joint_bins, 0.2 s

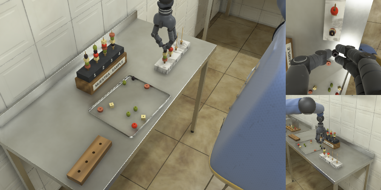R joints 106 58 -118 112 -75 2 -45, 674 -411 193, -1 -1 -100, -99 -13 1, 6, tips 0 -14 177, 15 14 178, -15 15 178. Torso joints 854. Base. Camera 46 667 1070, 41 -58 -71, -82 -58 0

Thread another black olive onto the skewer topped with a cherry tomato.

131 137 127 118 123 131 113 0 128 128 128 128 128 128 128 128 128 129 128 128 128
